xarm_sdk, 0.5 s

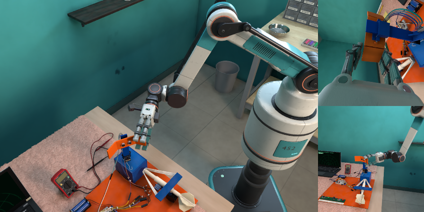R 163 -672 1010, 94 -27 -19, -18 7 -98, 58. Camera 826 -641 1835, -72 4 -69, 6 100 0
arm.set_servo_cartesian([163.4, -672.2, 1010.4, -101.0, 0.9, -106.1])
arm.set_gripper_position(408)

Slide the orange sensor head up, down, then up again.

arm.set_servo_cartesian([163.5, -672.3, 1035.7, -100.9, 0.8, -106.1])
arm.set_gripper_position(407)
